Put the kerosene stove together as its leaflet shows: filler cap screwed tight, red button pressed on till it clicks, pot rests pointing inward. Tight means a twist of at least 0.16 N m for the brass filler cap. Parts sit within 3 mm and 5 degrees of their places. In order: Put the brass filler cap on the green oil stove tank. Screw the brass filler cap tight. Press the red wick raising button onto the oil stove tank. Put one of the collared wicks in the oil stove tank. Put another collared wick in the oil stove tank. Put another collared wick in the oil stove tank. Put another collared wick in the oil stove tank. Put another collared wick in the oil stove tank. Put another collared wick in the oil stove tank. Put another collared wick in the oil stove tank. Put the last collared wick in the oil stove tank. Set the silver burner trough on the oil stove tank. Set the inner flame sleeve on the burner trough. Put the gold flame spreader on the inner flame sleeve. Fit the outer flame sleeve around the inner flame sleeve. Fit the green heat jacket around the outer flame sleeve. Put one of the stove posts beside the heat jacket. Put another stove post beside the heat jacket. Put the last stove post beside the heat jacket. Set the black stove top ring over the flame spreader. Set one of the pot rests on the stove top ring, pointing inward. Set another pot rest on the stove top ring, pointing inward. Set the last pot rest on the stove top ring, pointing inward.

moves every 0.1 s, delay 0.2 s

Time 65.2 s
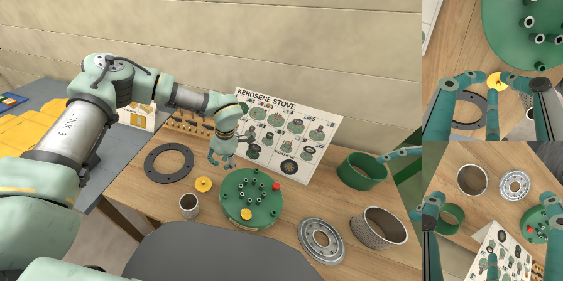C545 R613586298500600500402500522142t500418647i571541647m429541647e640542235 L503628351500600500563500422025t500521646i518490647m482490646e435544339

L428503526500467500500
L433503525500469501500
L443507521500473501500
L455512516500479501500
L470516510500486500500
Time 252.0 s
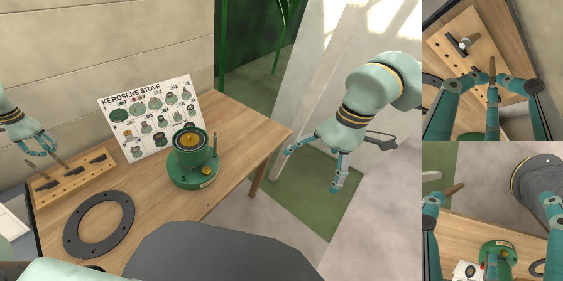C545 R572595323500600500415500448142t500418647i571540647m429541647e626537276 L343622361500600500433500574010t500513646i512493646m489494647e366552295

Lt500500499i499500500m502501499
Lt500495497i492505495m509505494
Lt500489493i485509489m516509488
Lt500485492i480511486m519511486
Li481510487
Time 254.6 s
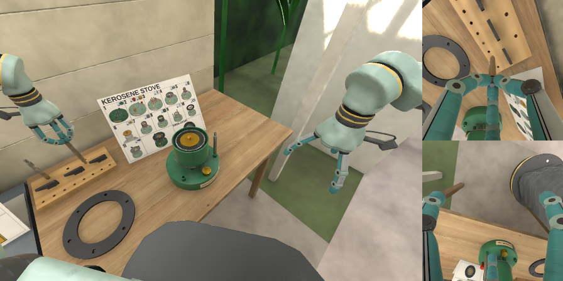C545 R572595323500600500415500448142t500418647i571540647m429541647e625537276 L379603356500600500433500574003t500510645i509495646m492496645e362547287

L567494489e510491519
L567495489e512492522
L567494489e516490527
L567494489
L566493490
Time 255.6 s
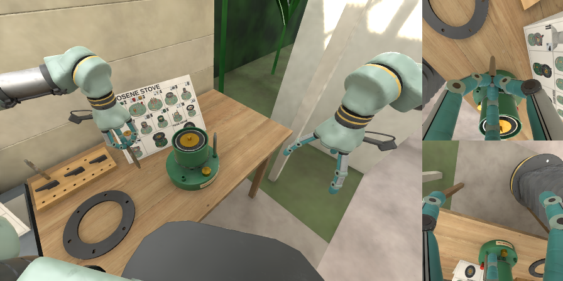C545 R572595323500600500415500448142t500418647i571540647m429541647e625537276 L435599347500600500433500574003t500510645i509495646m492496645e377541308

L566495489
L566494490
L559499490
L548508492
L532516494500500500500
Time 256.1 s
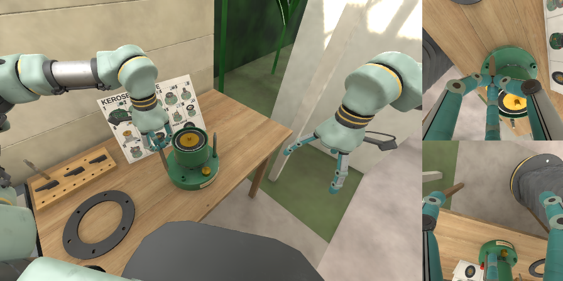C545 R572595322500600500415500448142t500418647i571540647m429541647e625537276 L463598343500600500433500574004t500510645i509495645m492496646e395538323

L517519497
L506516498
hold
hold
hold
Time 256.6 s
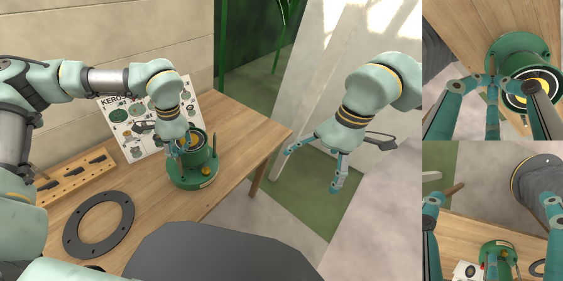C545 R572595322500600500415500448142t500418647i571540647m429541647e625537276 L472605341500600500433500574004t500510645i509495645m492496646e402542328

hold
L499499499
L499500499
hold
hold
L499500499
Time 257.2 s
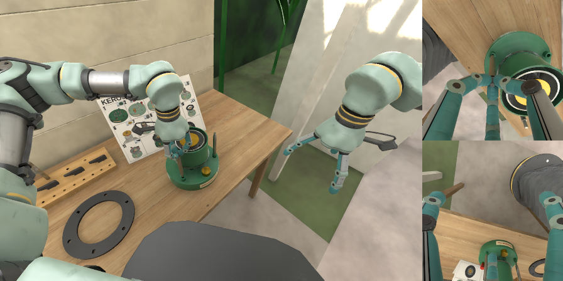C545 R572595322500600500415500448142t500418647i571540647m429541647e625537276 L471605341500600500433500574004t500510645i509495645m492496646e402542328

L499501499
L499503499
L500503499
L500504499
L500505499
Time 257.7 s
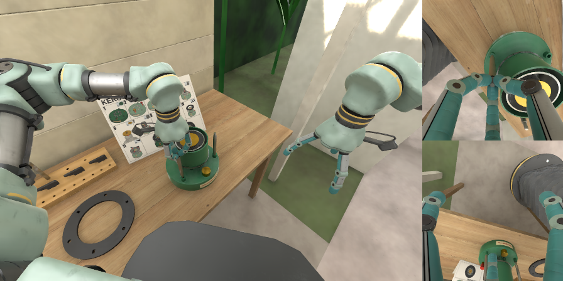C545 R572595322500600500415500448142t500418647i571540647m429541647e625537276 L471606341500600500433500574004t500510645i509495645m492496646e402543328

L500505499
L500505499
L500505499
L500506499
L500504498
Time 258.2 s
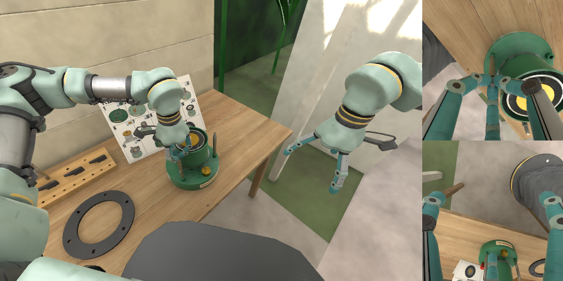C545 R572595322500600500415500448142t500418647i571540647m429540647e625537276 L471609342500600500433500574004t500510645i509495645m492496646e402544328

L499502498
hold
hold
L500499499
hold
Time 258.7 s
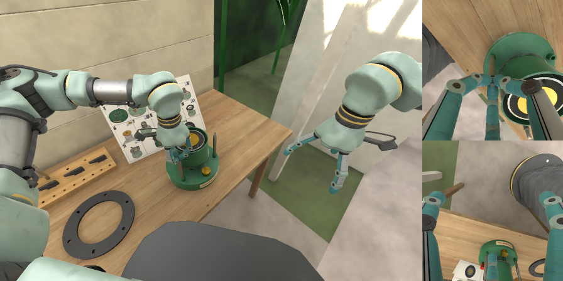C545 R572595322500600500415500448142t500418647i571540647m429540647e625537276 L471610341500600500433500574003t500510645i509495645m492496646e402545329

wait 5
L501498499t500493496i490506494m508505495
Lt500499500i499500500m501500500
L500497499t500502500i501499500m499499500
Lt500503500i502499500m498499500
L499497499t500504499i503499499m497498499
L500496499t500505500i505497500m494497500
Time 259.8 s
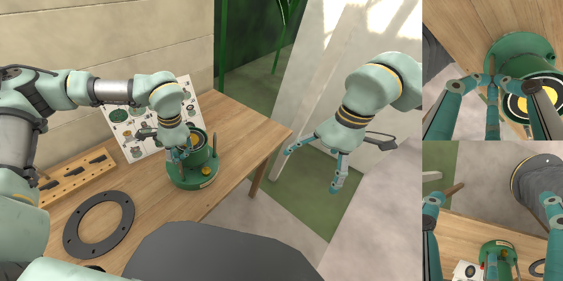C545 R572595322500600500415500448142t500418647i571540647m429541647e625537276 L471610342500600500433500574008t500512646i511494646m490495646e402545329

L500489499t500505501
L499482499t500504501i504497501m495497501
L496473501t500503501
L489469504
L475476512
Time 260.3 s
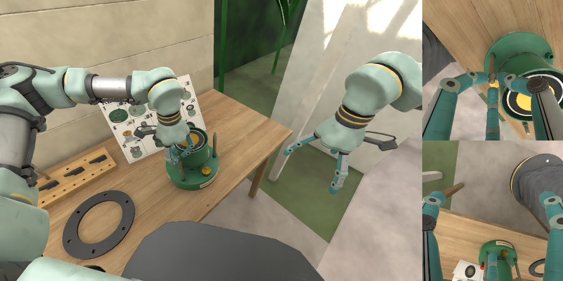C545 R572595322500600500415500448142t500418647i571540647m429541647e625537276 L471606342500600500433500574020t500518646i516491646m484491646e402542328

L460486520
L446497525
L437502527
L432503527
L430504525
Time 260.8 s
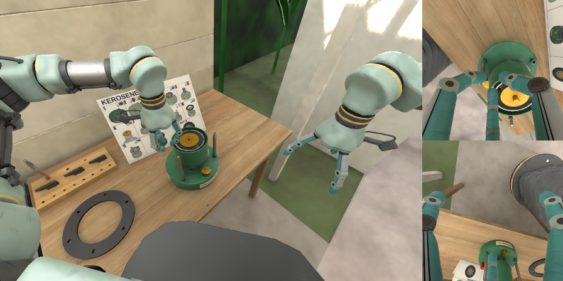C545 R572595322500600500415500448142t500418647i571540647m429540647e625537276 L457599349500600500433500574023t500519647i517490646m483491647e390539320

L429504522
L429504519
L428504516
L427504512e478503474
L426504508
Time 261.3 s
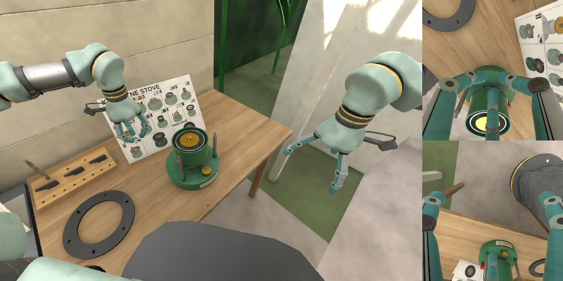C545 R572595322500600500415500448142t500418647i571540647m429541647e625537276 L427602360500600500433500574023t500519647i517490646m483491647e377542308

L426503505
L427503502
L427504499
L427504495
L427504491
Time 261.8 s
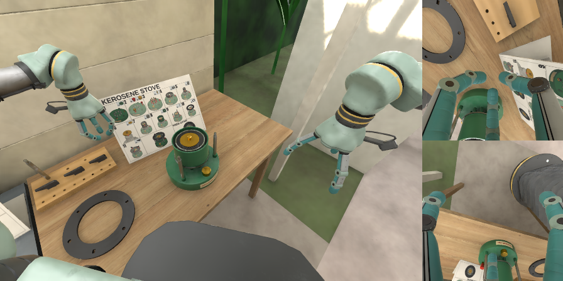C545 R572595323500600500415500448142t500418647i571540647m429541647e625537276 L396604364500600500433500574023t500519647i517490646m483491647e368544297

L427503487
L427503484
L429503481
L430503478
L431503476
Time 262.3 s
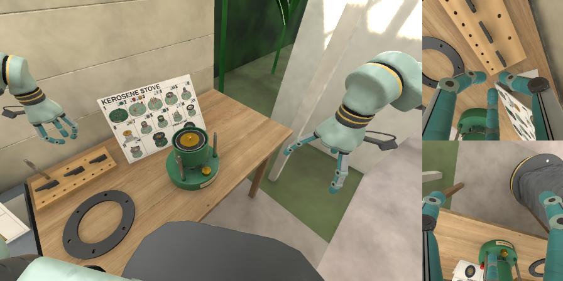C545 R572595323500600500415500448142t500418647i571540647m429541647e625537276 L364606361500600500433500574023t500519647i517490646m483491647e364547289

L434504474
L444508476
L457513479
L473516486
L487516492
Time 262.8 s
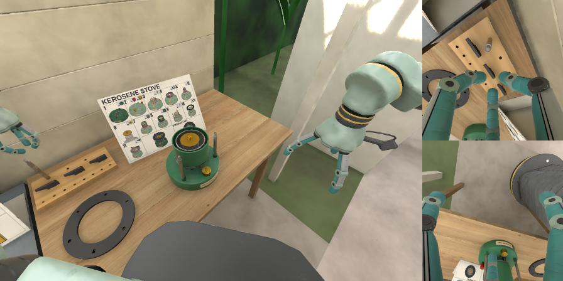C545 R572595323500600500415500448142t500418647i571540647m429541647e626537276 L336609352501600500433501574023t500519647i517490646m483491647e362549286

L496510497
hold
L501499499501500500500
hold
hold
